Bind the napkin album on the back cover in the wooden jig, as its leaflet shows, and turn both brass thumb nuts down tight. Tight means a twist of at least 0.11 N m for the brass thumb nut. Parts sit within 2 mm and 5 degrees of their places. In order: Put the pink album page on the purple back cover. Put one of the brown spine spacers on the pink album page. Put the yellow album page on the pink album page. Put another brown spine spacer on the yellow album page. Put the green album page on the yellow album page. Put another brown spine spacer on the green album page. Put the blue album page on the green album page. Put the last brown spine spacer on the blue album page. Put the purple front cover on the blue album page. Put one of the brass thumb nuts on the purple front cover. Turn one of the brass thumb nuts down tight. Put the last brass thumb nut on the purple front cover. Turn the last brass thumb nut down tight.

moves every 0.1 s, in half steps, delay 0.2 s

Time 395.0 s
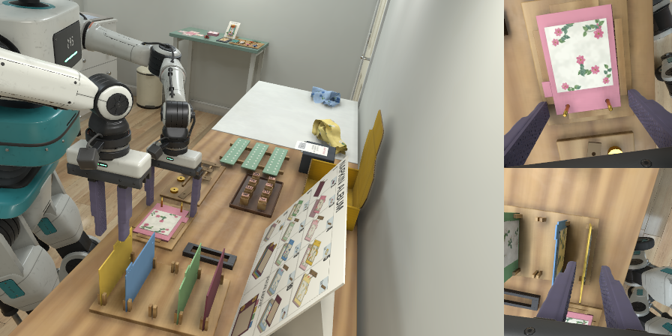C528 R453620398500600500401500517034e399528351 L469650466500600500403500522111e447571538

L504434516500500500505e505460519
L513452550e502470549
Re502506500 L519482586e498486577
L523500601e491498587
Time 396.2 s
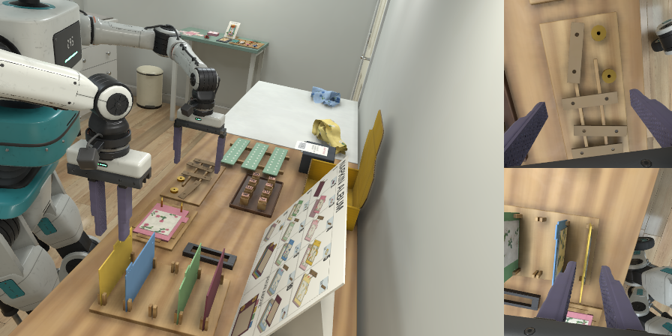C528 R453620398500600500401500517034e399529351 L479641512500600499403500523116e439565576

L500506502502500500494
L500500500
hold
hold
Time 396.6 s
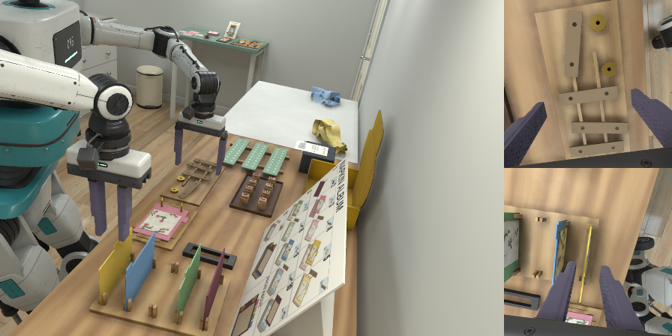C528 R453620398500600500401500517034e399529351 L480643513500600500403500523113e439566576

hold
R500510500 L500508498
R502522500 L500516498
R502536500500498500500 L500524498
R502546500 L500528498
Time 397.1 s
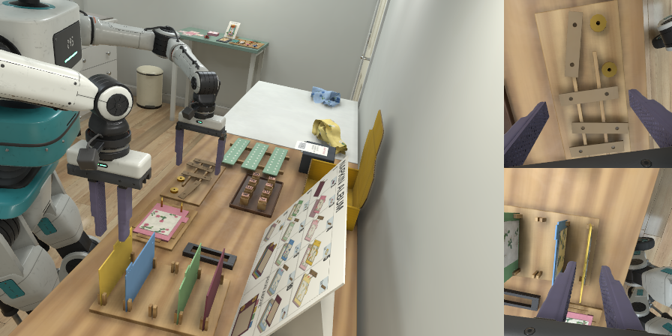C528 R453622398500600500401500516034e400530351 L480644513500600500403500523113e439567575

R503552497 L498526499
R504550499 L498520499
R502540500 L500510498
R502528500500500500466 L500504498500500500471
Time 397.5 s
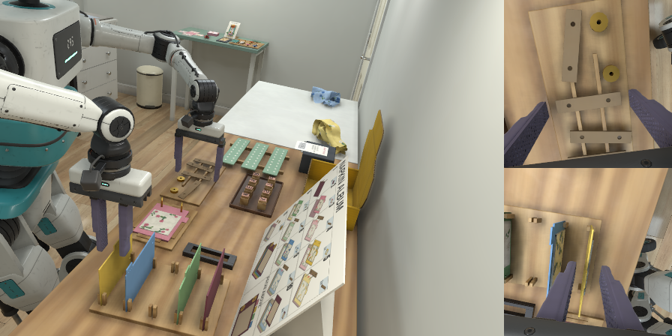C528 R453632398500600500401500516034e404535350 L479650512500600500403500523113e439570575

hold
hold
hold
hold
